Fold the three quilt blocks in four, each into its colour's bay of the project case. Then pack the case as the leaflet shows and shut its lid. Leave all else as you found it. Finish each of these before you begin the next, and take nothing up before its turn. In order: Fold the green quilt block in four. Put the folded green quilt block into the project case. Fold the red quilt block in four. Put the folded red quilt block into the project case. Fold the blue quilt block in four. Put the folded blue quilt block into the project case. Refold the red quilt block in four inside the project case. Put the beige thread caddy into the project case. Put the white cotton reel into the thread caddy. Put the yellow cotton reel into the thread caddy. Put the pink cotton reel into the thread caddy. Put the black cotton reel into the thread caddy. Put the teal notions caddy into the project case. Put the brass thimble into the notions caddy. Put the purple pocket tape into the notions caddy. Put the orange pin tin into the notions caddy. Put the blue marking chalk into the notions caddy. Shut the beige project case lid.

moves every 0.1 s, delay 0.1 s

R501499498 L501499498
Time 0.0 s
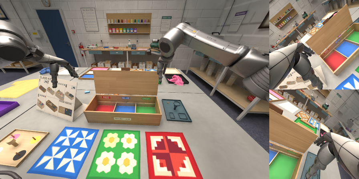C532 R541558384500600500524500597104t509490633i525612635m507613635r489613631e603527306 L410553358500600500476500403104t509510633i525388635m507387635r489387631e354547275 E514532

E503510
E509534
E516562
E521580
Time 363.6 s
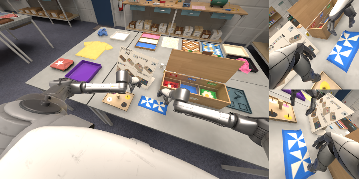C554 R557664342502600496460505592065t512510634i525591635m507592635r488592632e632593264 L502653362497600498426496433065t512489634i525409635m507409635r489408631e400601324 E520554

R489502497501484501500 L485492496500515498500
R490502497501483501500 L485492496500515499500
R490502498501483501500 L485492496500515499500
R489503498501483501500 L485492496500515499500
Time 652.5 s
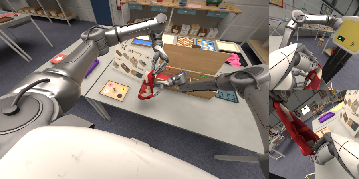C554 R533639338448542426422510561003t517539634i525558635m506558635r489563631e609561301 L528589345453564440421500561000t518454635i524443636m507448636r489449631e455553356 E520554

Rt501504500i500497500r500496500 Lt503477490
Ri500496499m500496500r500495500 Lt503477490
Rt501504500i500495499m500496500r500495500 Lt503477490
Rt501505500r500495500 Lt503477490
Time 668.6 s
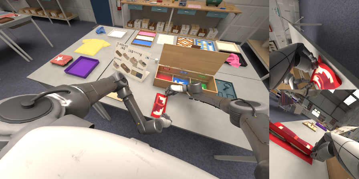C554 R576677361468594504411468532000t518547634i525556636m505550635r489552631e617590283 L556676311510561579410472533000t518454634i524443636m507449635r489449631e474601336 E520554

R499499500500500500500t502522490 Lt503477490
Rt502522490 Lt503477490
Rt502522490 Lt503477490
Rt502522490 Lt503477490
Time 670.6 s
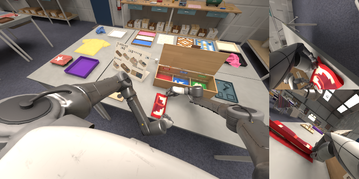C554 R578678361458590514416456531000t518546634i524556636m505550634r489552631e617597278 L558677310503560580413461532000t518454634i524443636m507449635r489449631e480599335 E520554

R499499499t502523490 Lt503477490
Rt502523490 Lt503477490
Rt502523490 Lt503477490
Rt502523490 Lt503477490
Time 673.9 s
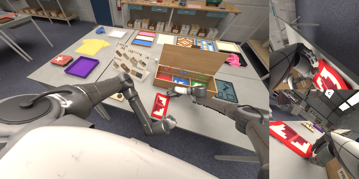C554 R582675359465593513413463532019t516533634i525568635m507568635r489568631e622592276 L563675308506562578411468532020t516467634i525432635m506431635r489431631e482599334 E520554

R498484499497499491500 L499487500495500494500
R498485499497499492500 L498487500496500495500
R499485499497500493500 L499486500495499495500
R498484500498500494500 L499486499495499495500
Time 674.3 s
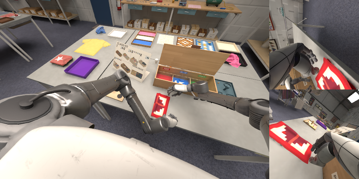C554 R583670359478597508409476533019t516533634i525568635m507568635r489568631e628581278 L563670308511568573408478534020t516467634i525432635m506431635r489431631e477598336 E520554

R498484500498500494500 L498486500495500495500
R498484499498500494500 L498485500495500495500e491493508
R497485499497500494500 L498485501496499496500
R498486499498500494500 L498488500496499497500
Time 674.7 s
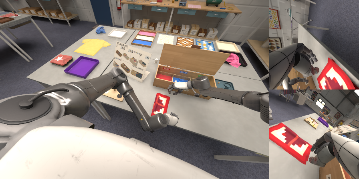C554 R583663358487599505407486534019t516533634i525568635m507568635r489568631e630572280 L563663308515572568407487534020t516467634i525432635m506431635r489431631e473596339 E520554

R498489499499500496500 L498491500497500497500
R499494499499500498500 L499495499
hold
hold
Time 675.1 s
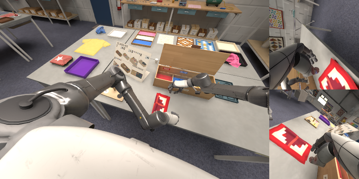C554 R583660358492600503407491535019t516533634i525568635m507568635r489568631e631565282 L563660308517574565407491535020t516467634i525432635m506431635r489431631e470595341 E520554

hold
hold
R501493498499502500500t500497500i500503500m500503500r500503500 L499497503498495499500t500501500i500498500m500498500r500498500
R505487496497505501500t499494500i500506500m500506500r500507500 L499494507495491499500t499505500i500495500m500495500r500494500
R508482494495507501500t499491500i500509500m500509500r500509500 L499492509494487498500t499508500i500492500m500492500r500491500
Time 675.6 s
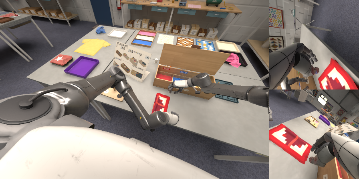C554 R584659358492600503407491536021t516532634i525569635m507569635r489569631e631564282 L563660308516575565406492532020t516468634i525431635m506431635r489431631e470595340 E520554

R510480493494509501500t498490500i500510500m500510500r500510500 L499491511493485498500t498510500i500490500m500490500r500490500
R512478492493510502500t499491500i500509500m500509500r500509500 L499492512492484498500t498511500i500489500m500489500r500490500e496503499
R512478491493510502500m500506500 L499493513492483498500t498511499i500489500m500489500r500490500e497503499
R512480491494510501500 L499494512492483498500t498511499i500489500m500489500r500489500e497505497
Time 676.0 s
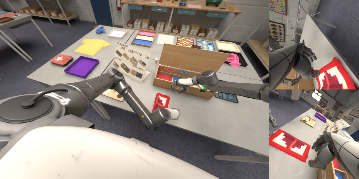C554 R588651355489599496412493548044t514521634i525581635m507581635r489581631e635557279 L563658313504581558401497512043t514479635i525420635m506419635r489419631e468597340 E520554

R512481491494510501500 L499495512492484498500
R512481490493509502500 L499495512492484497500i500496500
R512482490493509502500 L499496513493483497500
R512484490494510502500 L499497512493483498500
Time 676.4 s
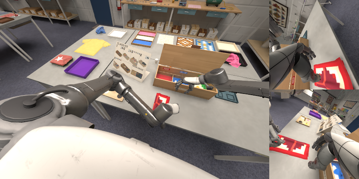C554 R594644351486598488421496561049t513518634i525583635m507584635r489584631e639549274 L563656318494588547401500488064t512489634i525409635m506409635r489408631e466600338 E520554

R513485489494510502500e505484492 L499498512493484498500
R514485488495513502500 L498499512493484496500
R515486487497516501500 L498500512494483495500e497509495
R515487485499518501500 L498501513495483495500e498510495
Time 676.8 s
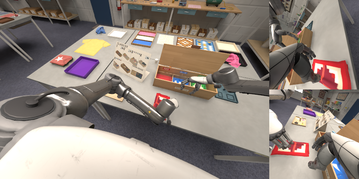C554 R600637347480597483432499573049t513518634i525583635m507584635r489584631e642541269 L562656323487593534407501463065t512489634i525409635m506409635r489408631e465604335 E520554

R515487484500518502500 L498502513495484494500e497510493
R515488483500518502500 L498504513495484494500
R515489483499518502500 L498506513495483494500
R515489482499518502500 L498507512495483494500
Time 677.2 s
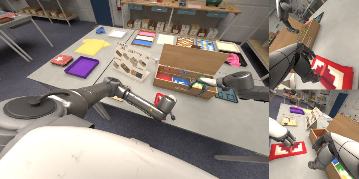C554 R607632341474596488454499589049t513518634i525583635m507584635r489584631e648535256 L562657329488597522419503441065t512489634i525409635m506409635r489408631e463609333 E520554

R516489482499518502500 L497508511495483494500
R516490481499518501500 L497509511495483495500
R515490481499518501500 L498508510495484495500e501509491
R515490482499518502500 L498509508495484494500e501509490
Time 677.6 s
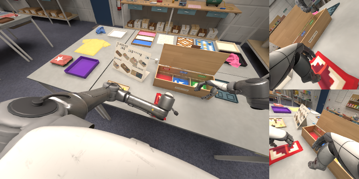C554 R614628334469595494480499598049t513518634i525583635m507584635r489584631e651530243 L561661334492599511437503422065t512489634i525409635m506409635r489408631e462615327 E520554

R514491482500518502500 L497510507496484494500e501511488
R513492483500518500500 L497510505497487495500e502510489
R513492483499518499500 L498510503498490497500
R512492484499518498500 L499511502499494498500
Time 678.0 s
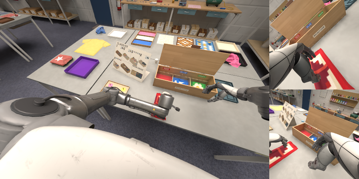C554 R621624327467594503508499600049t513518634i525583635m507584635r489584631e653526231 L561666337498600503457502410065t512489634i525409635m506409635r489408631e462619323 E520554

R511493485498518497500 L498512502500496499500
R512494485498518496500e498488489 L498513501500497499500
R511494485498517496500e499495487 L499514501500498499500
R509496486499515496500e500499488 L499512500500498499500
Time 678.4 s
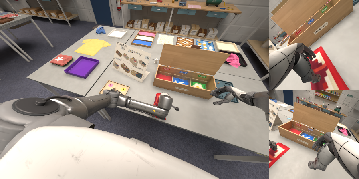C554 R627621321472595510535500594049t513518634i525583635m507584635r489584631e652520224 L561671338500600501464501407065t512489634i525409635m506409635r489408631e463621320 E520554

R506497489499511497500e500502492 L499509499
R502498494499506498500
L498501500
hold
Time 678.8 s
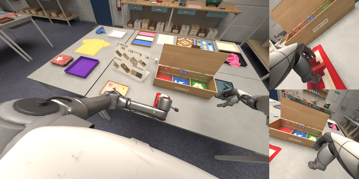C554 R630620316477596513550500587049t513518634i525583635m507584635r489584631e652520220 L561675338500600501465501406065t512489634i525409635m506409635r489408631e463622319 E520554

hold
L499504499
L499510499
L499514499
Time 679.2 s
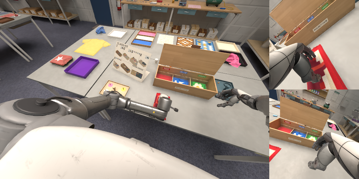C554 R630620316478597513550500587049t513518634i525583635m507584635r489584631e652520220 L561676338500600501465501406065t512489634i525409635m506409635r489408631e463623318 E520554

L498513499
L498507499
hold
R499499500
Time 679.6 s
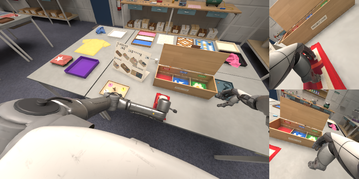C554 R630620317478597513550500587049t513518634i525583635m507584635r489584631e652520220 L561681338500600501465501406065t512490633i525409635m507408635r489408631e463624317 E520554

hold
Lt500497501i500502500m500502500r500502500
Lt501493501i500505500m500505500r500505500
Lt501494500
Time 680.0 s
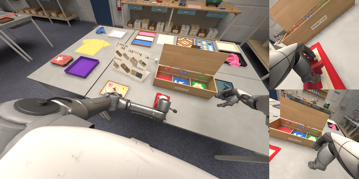C554 R630620317478597513550500587049t513518634i525583635m507584635r489584631e652520220 L561681338500600501465501406065t512489634i525409635m507409635r489408631e463624317 E520554

L499503500t501495500i500505500m500505500r500505500
Li500505500m500505500r500505500
Lt501495500i500505500m500505500r500505500
Li500505500m500505500r500505500
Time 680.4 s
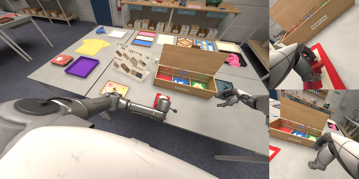C554 R631620317478597513550500587049t513518634i525583635m507584635r489584631e652520220 L561681339500600501465501406057t512487634i525414635m506415635r489415631e463624317 E520554

Li500505500m500505500r500505500
Lt501495500i500505500m500505500r500505500
Lt501495500i500505500m500505500r500505500
Lt501495500i500505500m500505500r500505500
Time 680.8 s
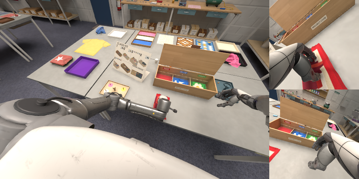C554 R631620317478597513550500587049t513518634i525583635m507584635r489584631e652520220 L561681339500600501465501406050t513486634i525419635m506421635r489422631e463624317 E520554

Lt501494500i500505500m500505500r500505500
Lt501494500i500505500m500505500r500505500
Lt501494500i500505500m500505500r500505500
Lt501494500i500505500m500505500r500505500
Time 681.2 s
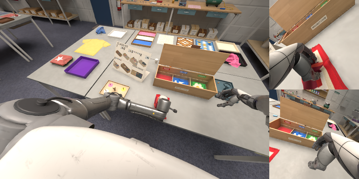C554 R631620317478597513550500587049t513518634i525583635m507584635r489584631e652520220 L561681339500600501465501406041t513483634i525424635m506427635r489428631e463624317 E520554

Lt501494500i500505500m500505500r500505500
Lt501494500i500505500m500505500r500505500
Lt501494500i500505500m500505500r500505500
Lt501493500i500505500m500505500r500506500
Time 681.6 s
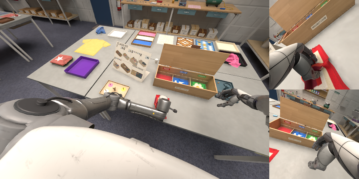C554 R631620317478597513550500587049t513518634i525583635m507584635r489584631e652520220 L561681339500600501465501406032t514479634i525430636m507433635r489435632e463624317 E520554

Lt501493500i500505500m500505500r500506500
Lt501492500i500506500m500506500r500506500
Lt501492500i500506500m500506500r500506500
Lt500497500i500506500m500506500r500506500
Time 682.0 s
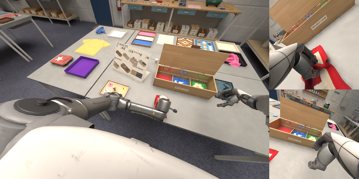C554 R631620317478597513550500587049t513518634i525583635m507584635r489584631e652520220 L561680339500600501465501406022t514475635i525436636m507439636r489442632e463624317 E520554

Li500506500m500506500r500505500
Li500506499m500506499
Li500506499m500505499
Lt501493499i500502499m500501499
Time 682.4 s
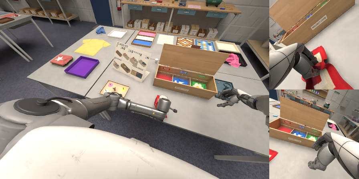C554 R631620317478597513550500587049t513518634i525583635m507584635r489584631e652520220 L561680339500600501465501406013t514474635i525444636m507446636r489448632e463624317 E520554

Lt502485497i499504498m500502498
Lt503476494i498508497m499504498
Lt503474492i497510495m499506497
Lt502479493i497510496
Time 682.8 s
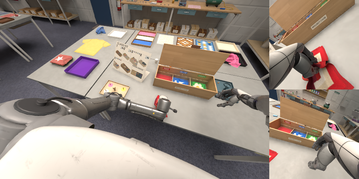C554 R631620317478597513550500587049t513518634i525583635m507584635r489584631e652520220 L561681339500600501465501406000t516465633i525448634m506449634r489449632e463624317 E520554

Lt502479493m500506497
Lt502480493i498510496
Lt502479493i498511496m500507498
Lt502479493
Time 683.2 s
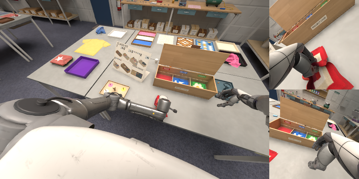C554 R631620317478597513550500587049t513518634i525583635m507584635r489584631e652520220 L561681339500600501465501406000t516464633i524449634m507449634r489449632e463624317 E520554

Lt502478493i497511495m499507497
Lt502477492i497511495
Lt502477492
Lt502477492i499512495
Lt502477492
L499501499t502477492
L498494499t502477492e501496504
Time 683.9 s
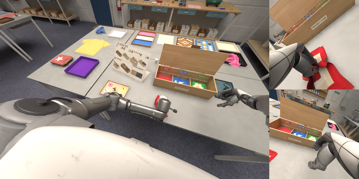C554 R631620317478597513550500587049t513518634i525583635m507584635r489584631e652520220 L561681339500600501465501406000t516464634i523450634m507449635r489449632e463624317 E520554

L498485499t502476492e501494506
L499475499t502476492e501493507
L499469499t502476492e502493508
L499466500t502476491e503492510
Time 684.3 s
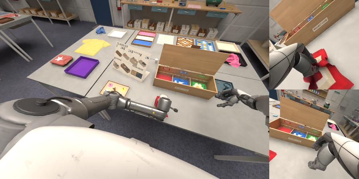C554 R630621317478597513550500587049t513518634i525583635m507584635r489584631e652520220 L561675338500600501465501406000t516464634i523450634m507449635r489449632e462622318 E520554

L499466500500502500500t502476491e503491511
L500464500499504501500t502476491e503489512
L499464501499505501500t502476491e502487513
L498466502500505500500t502476491e501487514
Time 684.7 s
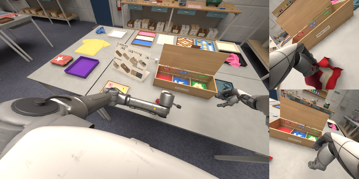C554 R630620317478597513550500587049t513518634i525583635m507584635r489584631e652520220 L561661338500600501463501407000t516464634i523450634m507449635r489449632e462619323 E520554

L497469502499506500500t502476491
L498474501499509502500t502476491
L498478502499512502500t502476491
L498480502499515503500t502476491
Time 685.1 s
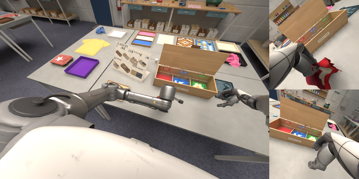C554 R630620317478597513550500587049t513518634i525583635m507584635r489584631e652520220 L561648339499600500454500411000t516464634i523450634m507449635r489449632e462613329 E520554

L498481502499516503500t502476491
L498482503498516503500t502476491
L497483503498517503500t502476491e493479517
L497483504498517502500t502476491e493477518
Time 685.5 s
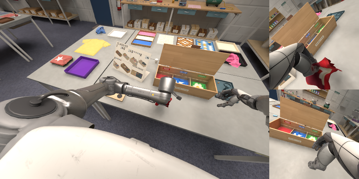C554 R630620317478597513550500587049t513518634i525583635m507584635r489584631e652520220 L560640340495600499435496424000t516464634i523449634m507449635r489449632e459606335 E520554

L497483504498517502500t502476491
L497483504498517502500t502476491
L497484504499516503500t502476491
L497485505499516503500t502476491
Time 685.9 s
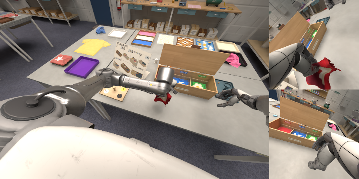C554 R630620316478597513550500587049t513518634i525583635m507584635r489584631e652520219 L559633342491600499418492444000t516464634i523449634m507449635r489449632e456597342 E520554

L496485505498517503500t502476491
L496486506498517503500t502476491
L495488506498516502500t502476491
L495489506498516502500t502476491
